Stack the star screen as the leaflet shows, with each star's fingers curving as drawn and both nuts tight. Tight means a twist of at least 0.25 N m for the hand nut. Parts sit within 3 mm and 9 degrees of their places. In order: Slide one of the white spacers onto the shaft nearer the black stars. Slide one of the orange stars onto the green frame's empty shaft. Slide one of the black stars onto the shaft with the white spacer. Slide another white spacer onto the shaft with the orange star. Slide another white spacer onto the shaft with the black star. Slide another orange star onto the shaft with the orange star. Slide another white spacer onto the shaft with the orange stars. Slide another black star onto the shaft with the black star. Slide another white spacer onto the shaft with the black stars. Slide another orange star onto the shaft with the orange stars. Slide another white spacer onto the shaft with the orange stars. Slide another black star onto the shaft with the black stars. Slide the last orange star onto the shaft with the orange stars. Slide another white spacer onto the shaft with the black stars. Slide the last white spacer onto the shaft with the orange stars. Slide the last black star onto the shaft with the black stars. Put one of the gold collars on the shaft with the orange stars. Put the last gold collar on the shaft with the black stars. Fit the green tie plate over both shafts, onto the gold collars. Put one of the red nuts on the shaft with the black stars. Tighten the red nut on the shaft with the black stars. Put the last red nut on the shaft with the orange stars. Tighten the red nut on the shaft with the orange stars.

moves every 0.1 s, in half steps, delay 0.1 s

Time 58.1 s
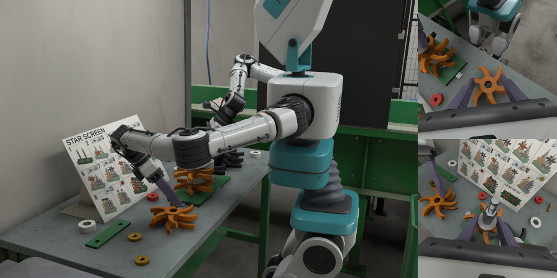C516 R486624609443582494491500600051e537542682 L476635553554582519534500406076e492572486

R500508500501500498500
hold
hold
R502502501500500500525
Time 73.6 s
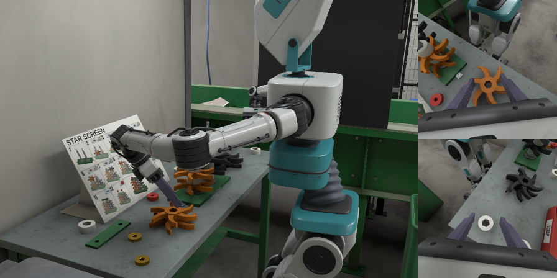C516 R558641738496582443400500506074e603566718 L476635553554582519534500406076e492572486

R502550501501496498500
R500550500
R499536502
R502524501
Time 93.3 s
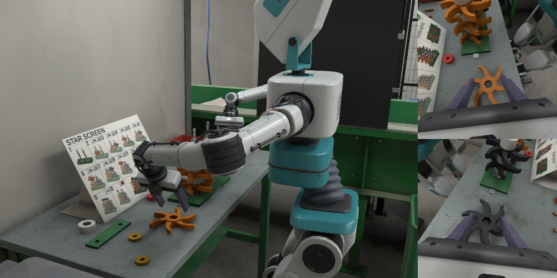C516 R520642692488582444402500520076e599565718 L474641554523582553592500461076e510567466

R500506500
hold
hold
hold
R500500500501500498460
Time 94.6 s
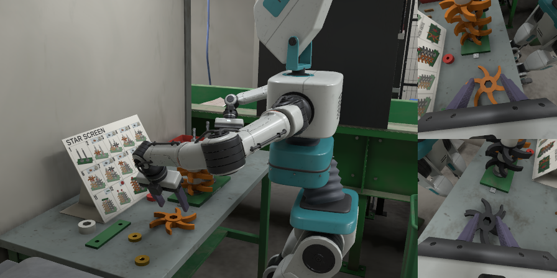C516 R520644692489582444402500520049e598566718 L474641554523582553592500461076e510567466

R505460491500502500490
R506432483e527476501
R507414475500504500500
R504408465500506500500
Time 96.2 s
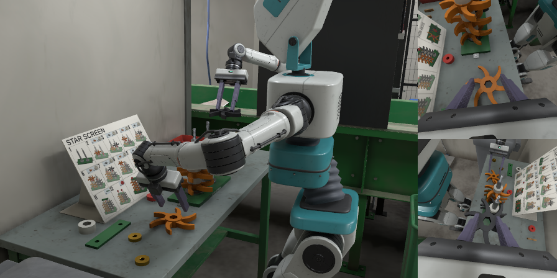C516 R516582654481582447406500534049e595549717 L474641554523582553592500461076e510567466

R442486426500506500500e428466482
R440506438498506499500e432480482
R446524455497506501500e448494485
R462526476
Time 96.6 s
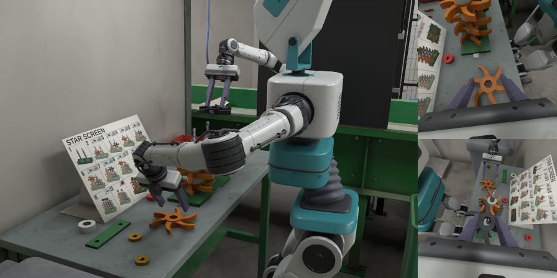C516 R504578638479583448408501538049e579542713 L474641554522582553592500461076e510567466

hold
R497502501
hold
hold
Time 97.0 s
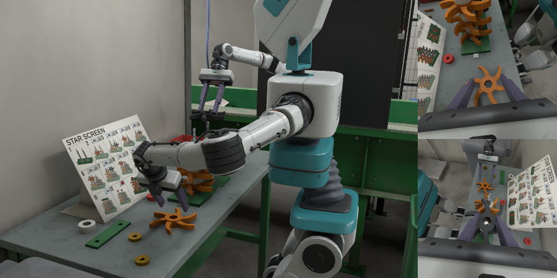C516 R499581634477582447408500540049e575542712 L474641554523582553592500461076e510567466

R500520500 L500518500
R500540500500502500500 L500536500
R500552500 L498536499
R500552500 L498528499
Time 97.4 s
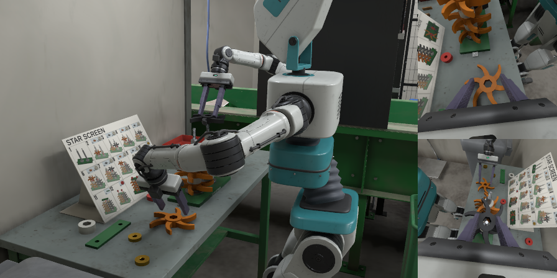C516 R499586634477582448409500540049e575544712 L475645554523582553592500461076e509568466

R500542500 L500518500
R499528502 L500512500
R500526500500500500490
R502530501500500500490e502504501 L500502500
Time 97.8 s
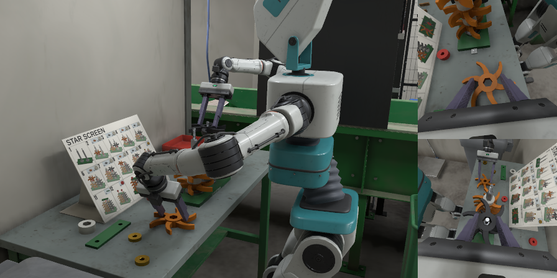C516 R499595634477582448409500541052e576548713 L474649554523582553592500461076e509570467

R501540503500500500490
R501546503500500500490
R501552503
R502550501
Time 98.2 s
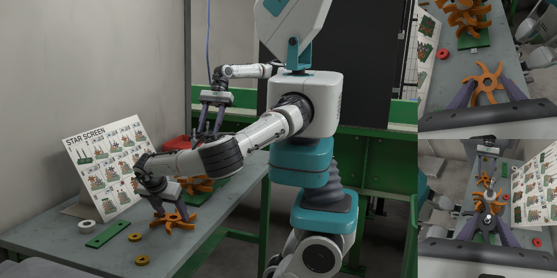C516 R499604634477582447409500540054e576551714 L474650554523582553592500461076e509570467

R502536501
R499520502
R499508502
hold
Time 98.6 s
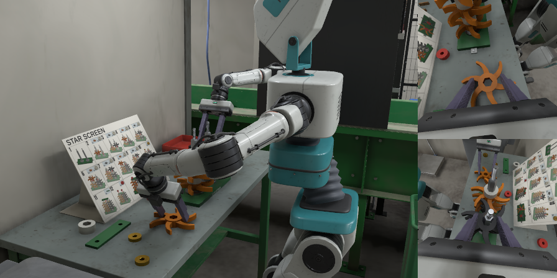C516 R499612634477582447409500541055e576554714 L474650554523582553592500461076e509570467

hold
R502502501502500501519 L500500500500500500460
L500500500500500500460
L500500500500500500460
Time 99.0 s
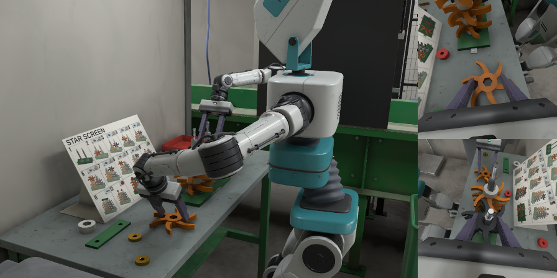C516 R499612634476582448409500541055e576554714 L474650554523582553592500461076e509570467

hold
hold
L500500500500500500460
R499496502 L500496500500500500490
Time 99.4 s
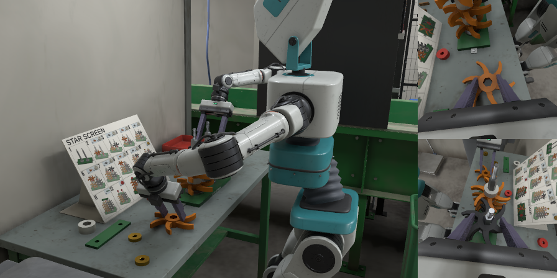C516 R499613634476582448409500541074e576554714 L474650554523582553592500461051e509570467

R503482516500504500500 L504472499500500500490
R508468537500510500500 L509442503500500500490
R517476566498516499500e561492514 L517418511500500500490
R522494591498520499500 L522404516
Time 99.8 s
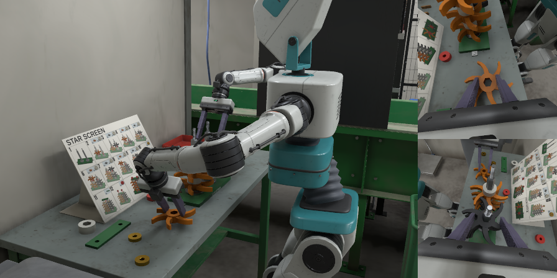C516 R500609638474582449410499544074e580554715 L475643554522582553592500461049e510568466

R524502603500522500500 L525400524
R526508605501524498500 L525402530
R524510604501524498500 L524406534
R524512604502524501500 L526408539503502499500e483482511
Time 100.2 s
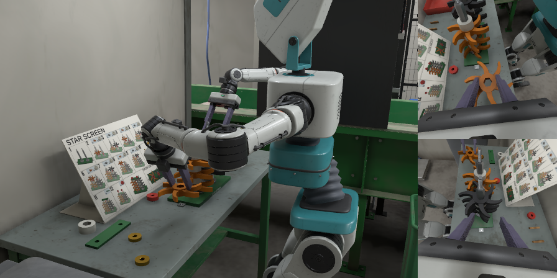C516 R505609660467582453419500559074e598556718 L480622559522582552592500461049e512564464

R524516604502524501500 L527408544e475480516
R524518603500524500500 L525410548e470482525
R524520604501524498500 L523414553e462480535
R524520604501524498500 L523418559e457472542
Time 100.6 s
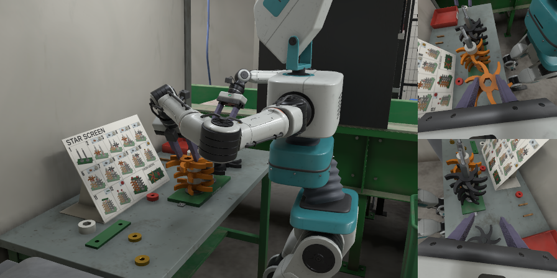C516 R510612683458582460431500573074e614559716 L486602568522582553592500461049e507560468

R524522603500524500500 L521422565
R524524603502524501500 L519426571500502500500
R524526604503524499500 L514436579
R522528604500524500500 L508450588
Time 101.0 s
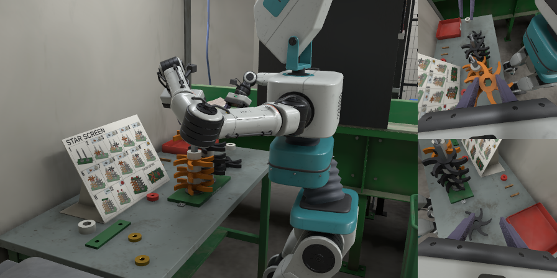C516 R516617706452582469446500584074e622560714 L491584582523582552592500460049e496553479

R523532600500518500500 L500474594503500499500e458476580
R524534598503510499500 L493496595e465482579
R523538596 L485514582e473492567
R521544593500502500500 L482524562
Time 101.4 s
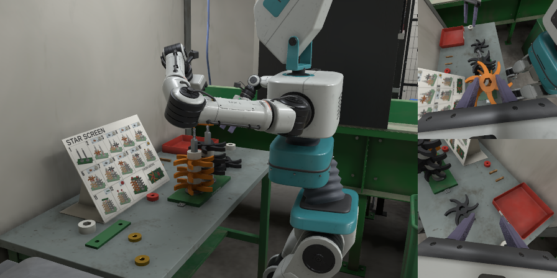C516 R521623729448582475457500590074e624561714 L491578603524582552591499459049e486548498

R522550591 L488518532502500501500
R520554584 L495508509
R518552568
R511548551e459506506
